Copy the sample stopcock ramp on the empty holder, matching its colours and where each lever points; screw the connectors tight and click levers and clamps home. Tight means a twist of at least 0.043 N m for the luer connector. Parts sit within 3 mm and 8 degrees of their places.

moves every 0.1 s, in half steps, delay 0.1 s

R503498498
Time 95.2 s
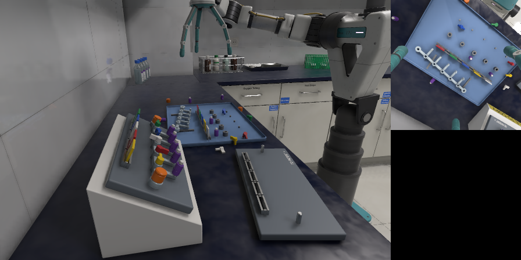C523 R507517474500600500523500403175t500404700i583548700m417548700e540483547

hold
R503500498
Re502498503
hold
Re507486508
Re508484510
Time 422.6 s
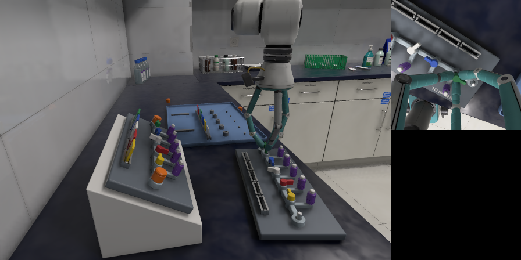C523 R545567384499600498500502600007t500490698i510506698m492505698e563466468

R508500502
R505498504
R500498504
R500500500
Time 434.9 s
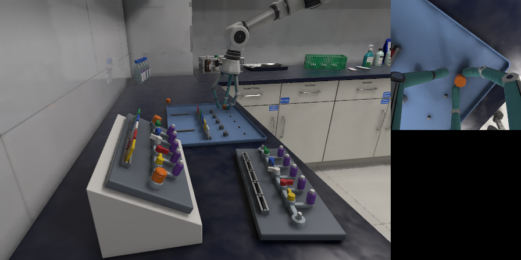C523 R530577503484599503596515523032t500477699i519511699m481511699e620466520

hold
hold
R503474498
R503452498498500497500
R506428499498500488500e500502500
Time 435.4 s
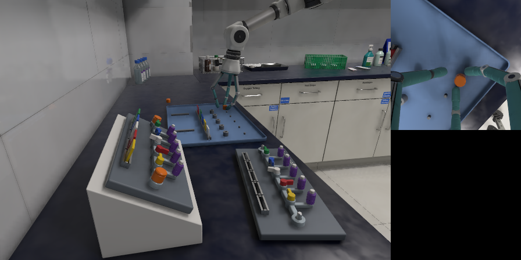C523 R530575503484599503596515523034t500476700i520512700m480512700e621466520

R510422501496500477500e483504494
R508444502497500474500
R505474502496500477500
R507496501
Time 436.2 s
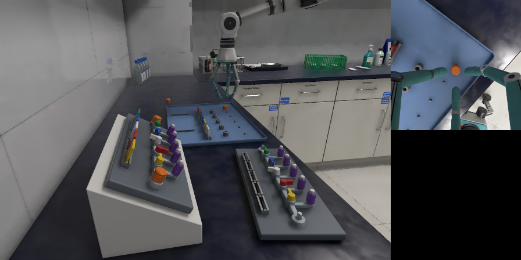C523 R532566504500600500597500522034t500476700i520512700m480512700e617466519

hold
R503520498
R505542497
R505562497
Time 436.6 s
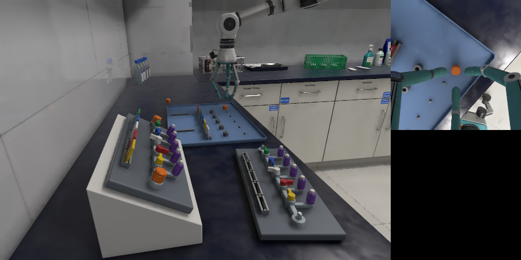C523 R532569504500600500597500523034t500476700i520512700m480512700e616466518

R503564498
R503546498
hold
hold
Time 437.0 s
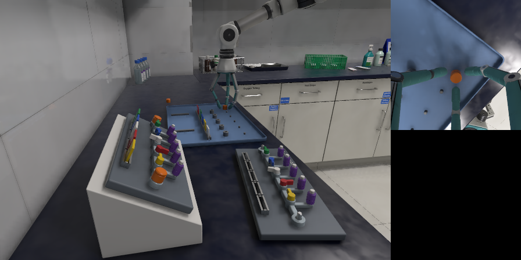C523 R532577504500600500597500523034t500476700i520512700m480512700e612466517

hold
hold
Rt500503500i497498500m503498500
Rt500505500i495497500m505497500
Rt500505500i495497500m505497500
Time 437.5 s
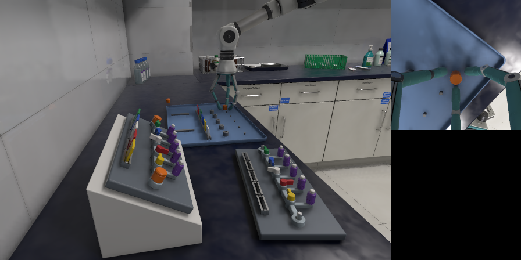C523 R532578504500600500597500523031t500478699i519511700m481511700e612466517

Rt500505500i495497500m505497500
Rt500505500i496498500m504498500
Rt500508497i489494496m510494496
R503494498t500502500i499499500m501499500
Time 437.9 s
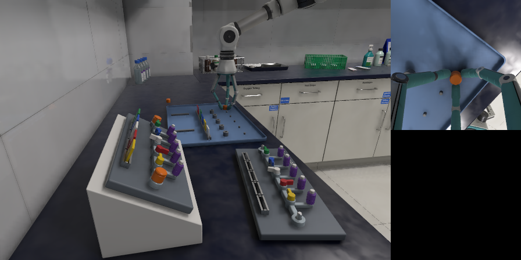C523 R532578504500600500597500523018t500485700i513508700m487508700e612466517

R503480498t500505499i493495498m507496498
R503464498t500511496i485491494m515492494
R503452498t500517493i478487490m522488490
R504450500t500512496i483490493m517491493
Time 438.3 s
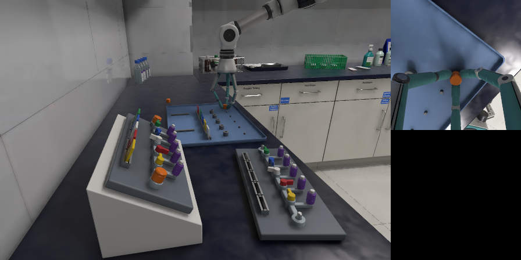C523 R532575504500600500597500522014t500486699i512507700m488507699e614465518

R503462498t500510497i485491493m515491494
Rt500511497i484490493m515490494
R503490498499500498500
hold
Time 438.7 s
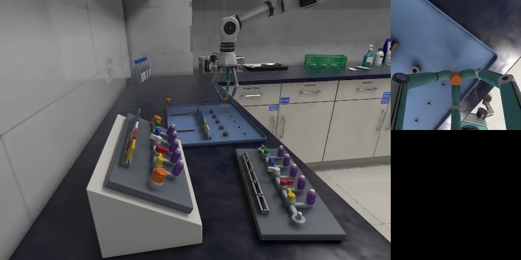C523 R532570504500600500597500523014t500486699i511507699m488506699e615465518

Rt500511497i485491494m515492494
Ri486492494
R503494494t500510497m514493495
R505486472500496500500t500509497i487493495m513493495
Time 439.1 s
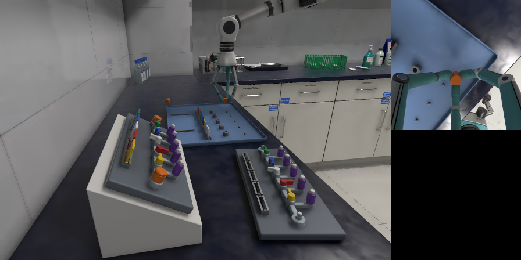C523 R532570504500600500597500523014t500486699i512507699m488507699e615465518

R506476442501492502500t500508497i488493495m512493495
R509464401501486502500i489493496m511494496
R513458367501482502500e483504491
R514458341500480500500t500510497i486492495m514492495
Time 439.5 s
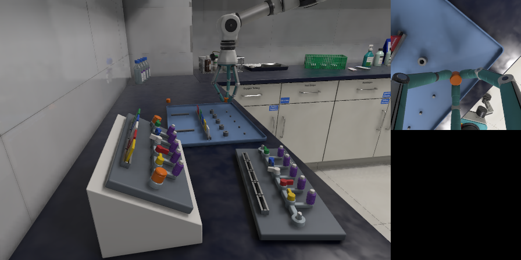C523 R532567495500600500596500527014t500486699i512507699m488507699e614465518

R516464327500478500500t500511497i484491494m515491494
R516472319500476500500
R517480317500476500500i485491494
R516486315500476500500t500510497i486492494m514493495
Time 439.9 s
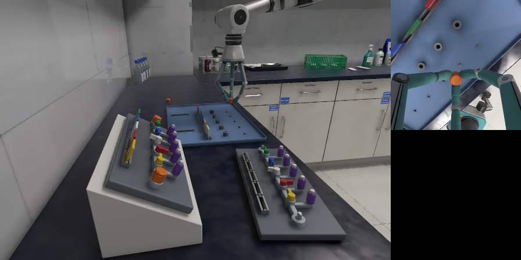C523 R534562468499600501593501538014t500486699i511507699m488507699e606464514

R516490315498476501500t500509497i488493495m513493495
R518492314498476501500t500508497m512494495
R518492314498476501500t500508498m511494496e396490420
R518490314500476500500m511493496e393488406
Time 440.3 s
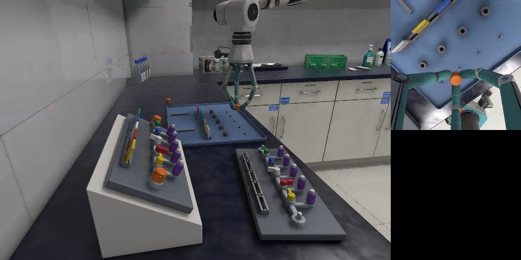C523 R536561440499600500587501550014t500486699i512507699m488507699e590464504

R516492315500476500500t500510497i486492494m513492495e393486395
R518490314500476500500t500509497i487493495m513493495
R518492314498476501500i489493495m512494495
R518492314498476501500t500508498i490493496m511494496
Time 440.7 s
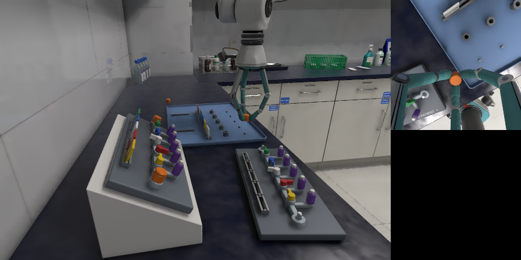C523 R538560411499600501580501560014t500486699i511507699m488506699e573462486

R518492314499476503500e417496356
R516492315499476503500t500509497i488493495
R516490315499476503500t500508497i489494496
R516492315498476501500
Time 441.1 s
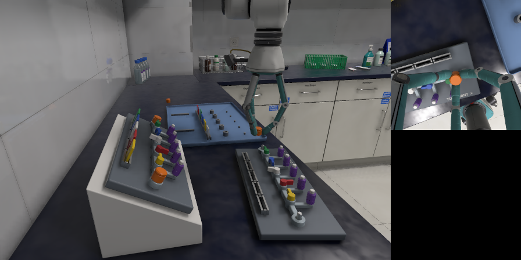C523 R540559383498600501571501570014t500486699i512507699m488507699e561461462

R518494314500478500500
R518498314501478502500t500510497i487492495m513493495e471508328
R517504317499478503500t500511496i486491494m514492494e483514329
R518512330499478503500i485491494e495516343
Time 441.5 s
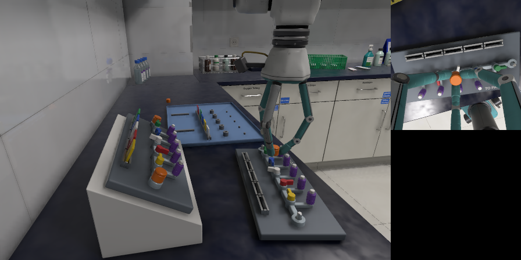C523 R542558354498600501562500578014t500486699i512507699m488507699e555462435

R516522352498480501500
R511534393498486501500t500512496i483490493m516491493
R508544432498490501500t500513496i482489492m518490493
R507538467
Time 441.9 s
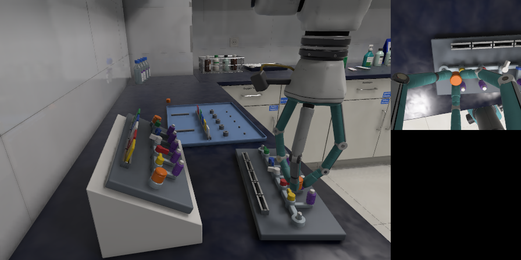C523 R544562332498600501554500584014t500486698i511507699m489507699e556466416

hold
hold
R503500498499500503500m517490493
hold
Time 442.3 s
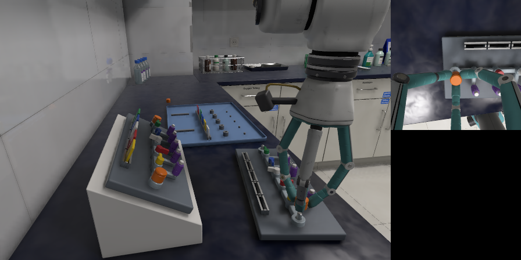C523 R544566329497600500553501585014t500486698i511507699m489507699e556468414

R502498499
R502498499500500500500
R501500497501500497500
R501502497502500495500
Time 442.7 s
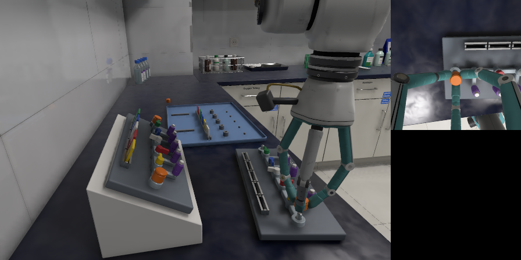C523 R544566329497600500553502585014t500486698i511507699m489507699e556468414

R500504496504500491500
R500506496504500491500
R500508496
R501508497
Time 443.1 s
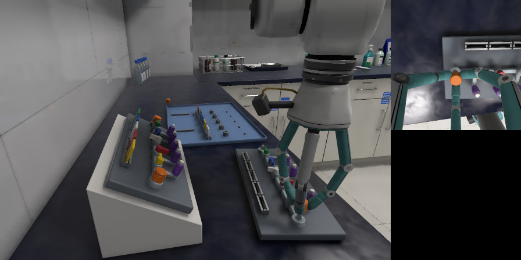C523 R544567329501600502553498585014t500486698i511507699m489507699e557470412

R502506499
R503504501
R503504501
R503506501
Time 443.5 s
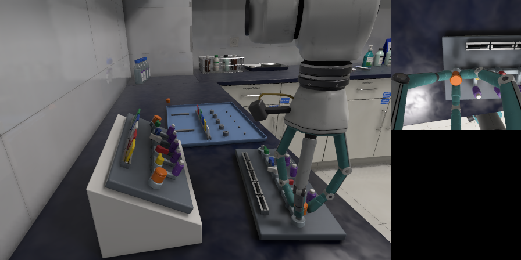C523 R544569329502600502553497585014t500486698i511507699m489507699e557471412

R502508499
R502510499
R503512498
R502512499
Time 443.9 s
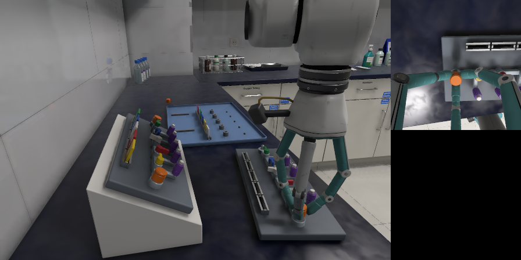C523 R544570329502600502553497585014t500486698i511507699m489507699e557472412

R502512499
R502510499
R502508499t500512496i483488492
hold
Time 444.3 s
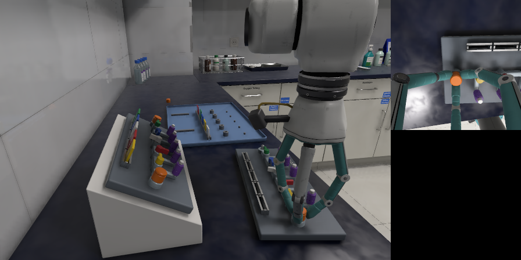C523 R544572329502600502553497585014t500487698i511507699m488507699e557472411

hold
R502504499
Rt500513496i481487492m519488492
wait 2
R502500499
R502496499t500510497i486490494m515491494
Rt500503499i495497498m505497498
Rt500499500i501500500m499500500
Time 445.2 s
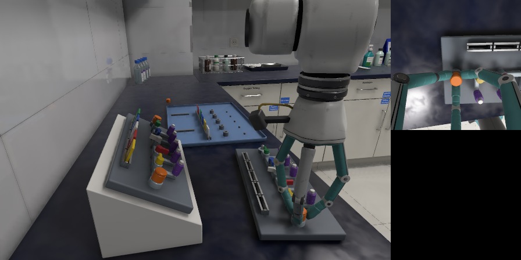C523 R544572329502600502553497585014t500487698i511507699m488507699e557472411

Rt500499500i501500500m499500500
Rt500498500i501500500m499501500
Rt500498500i502501500m499501500
Rt500495500i505503500m496502500
Ri505502500m496502500
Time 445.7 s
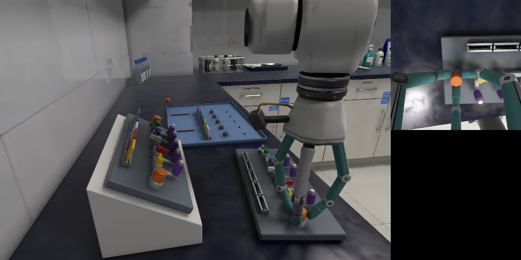C523 R544572329502600502553497585022t500483698i515510699m485509699e557472411

Rt500497501
Rt500498501
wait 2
R503474501
R503450501
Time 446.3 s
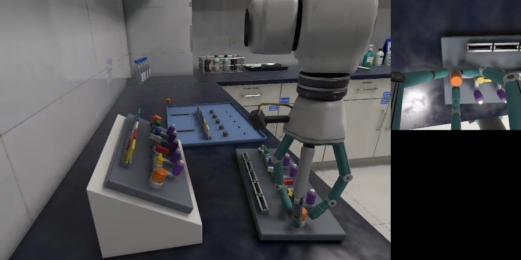C523 R544572329502600502553497585029t500479699i518511699m482511699e557472411

R503434498
R503434498
R504452500
hold
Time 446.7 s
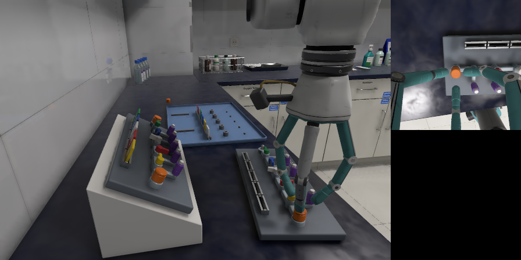C523 R544562329502600502553497585029t500479699i518511699m482511699e556467413

hold
hold
hold
hold
B499497502
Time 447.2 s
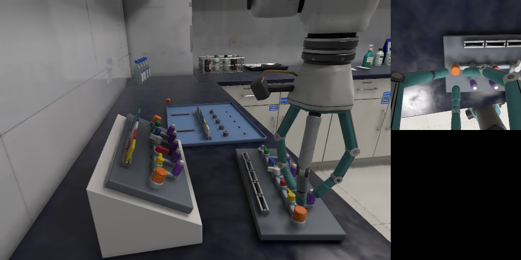C523 R544561329502600502553497585029t500479699i518511699m482511699e556467413

B497488508
B495475518
B492462527
B490450535
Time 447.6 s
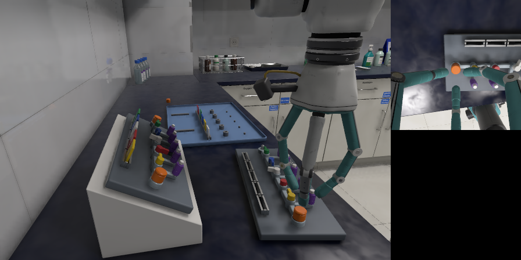C523 R545561329502600503550497587029t500479699i518511699m482511699e553467417

B488442541
B487437545
B487436546
B488437545
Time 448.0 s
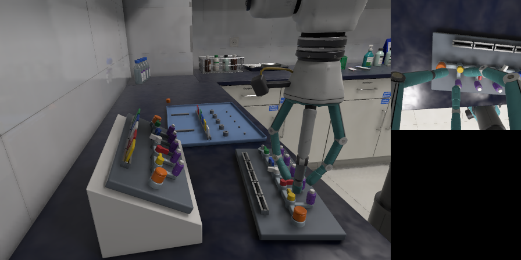C523 R544561339502600502539497592029t500479699i518511699m482511699e542467426

B488442543
B489448538
B491458531
B494469522
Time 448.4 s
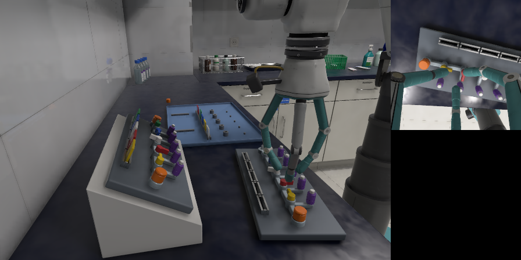C523 R544561347502600502528497596029t500479699i518511699m482511699e533467431

B496482513
hold
hold
hold
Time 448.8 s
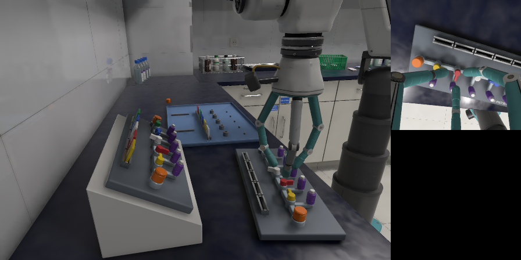C523 R544561349501600503525497597029t500479699i518511699m482511699e531467431

hold
hold
hold
R491498528500506500500t500498500i502501500m498501500 B500500500
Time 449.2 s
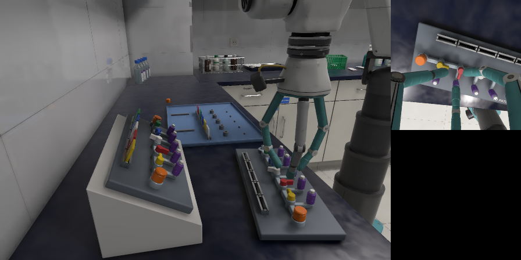C523 R544561348501600503525497597029t500479699i518511699m482511699e531467432

R482498554500514500500
R466498590501524502500
R454500619498532501500
R443500644499538503500
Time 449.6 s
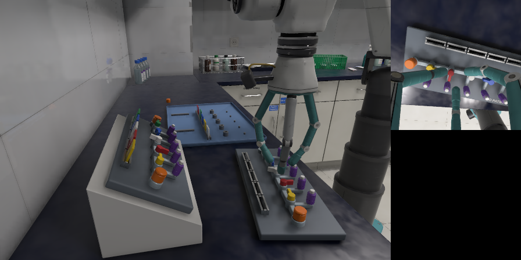C523 R541561356501600503533497595033t500477699i520512699m480512699e526466443

R438500656500542500500
R436500661500544500500
R436500664502544499500e481488664
R437502666501544502500
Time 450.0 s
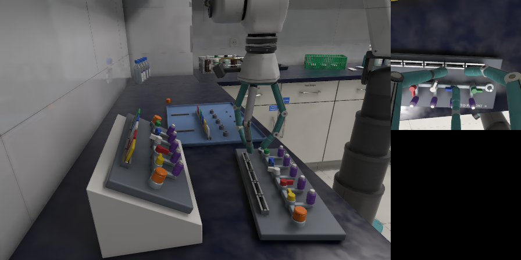C523 R531561380501600501552498585033t500477699i520512699m480512699e521464468

R438500665501546502500
R437500663501546502500
R437500663502546499500
R436500664502544499500
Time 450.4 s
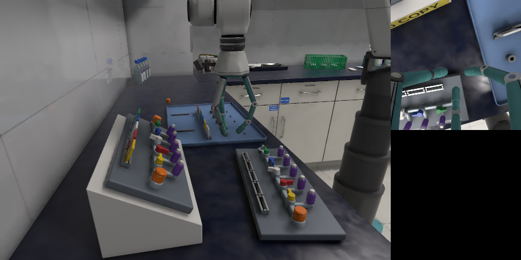C523 R520562405500600501571499570033t500477699i520512699m480512699e522463493

R436500664502544499500
R436500664501544502500
R436500664501544502500
R437500666501544502500
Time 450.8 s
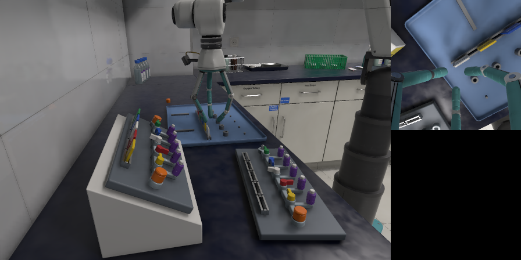C523 R510562431501600501586499551033t500477699i520512699m480512699e529464516

R437500666501544502500
R437500666501544502500
R436500664501546502500
R436500664501546502500
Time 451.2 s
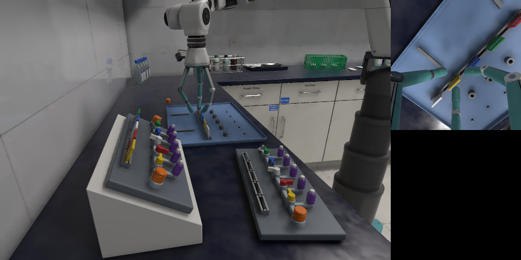C523 R499563456501600501595499530033t500477699i520512699m480512699e540465533

R436500664500546500500
R437500666500544500500
R435500667500544500500
R434500665501544502500
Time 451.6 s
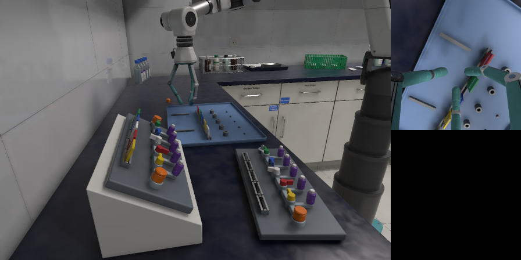C523 R489563481501600500600499506033t500477699i520512699m480512699e549464544

R436500664501544502500
R436500664501544502500
R436498664501544502500
R436500664501544502500
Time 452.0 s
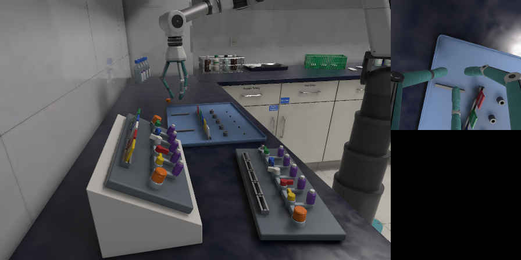C523 R478564507501600500598499482033t500477699i520512699m480512699e553463548

R438500660501544502500
R444502646501540502500
R451504626501534502500
R464514596501526502500
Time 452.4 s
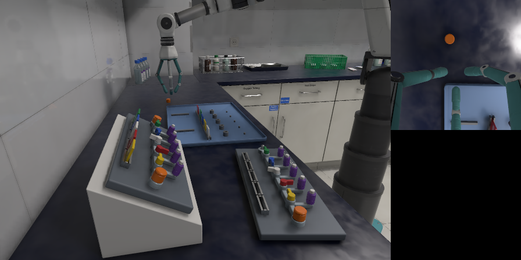C523 R468565531501600499592499460033t500477699i520512699m480512699e552463547

R475522566501518502500
R487520539501512502500
hold
hold
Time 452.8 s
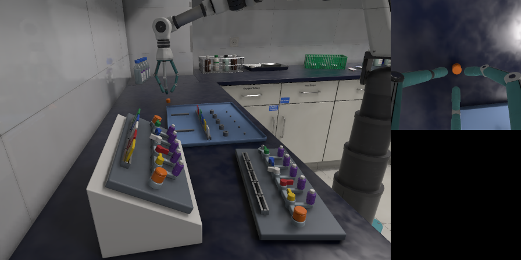C523 R463568542501600499587499451033t500477699i520512699m480512699e549465544

R505498502501500502500
R506496499
hold
R505498497
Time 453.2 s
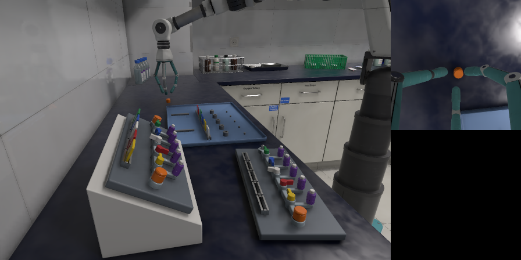C523 R463568542500600499587499451033t500477699i520512699m480512699e549465544

R511508491
R516520487
R517518486
R513514490
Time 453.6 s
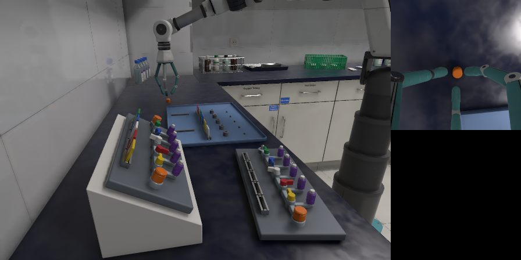C523 R464571541500600500587500451033t500477699i520512699m480512699e549465544

R508516493
R505526497
R505536497
R506536499
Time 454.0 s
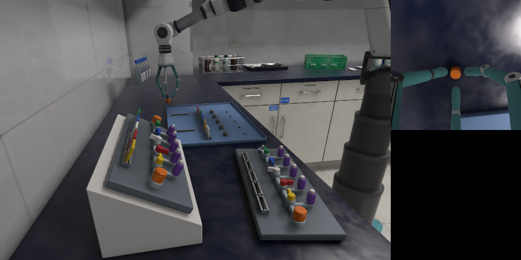C523 R465575541500600500587499451033t500477699i520512699m480512699e548465543

R505526497
hold
hold
hold
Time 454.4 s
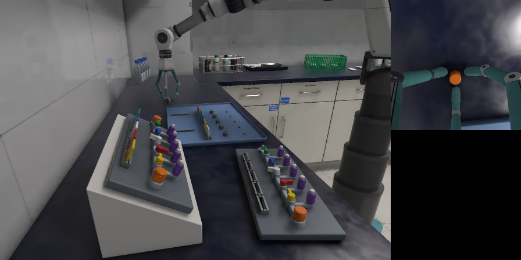C523 R465579540500600500587499451033t500477699i520512699m480512699e547466542

hold
Rt500503500i498499500m502498500
Rt500505500i496498500m504497500
Rt500505500i496498500
Rt500505500i496498500m504498500
Rt500505500i496497500m504498500
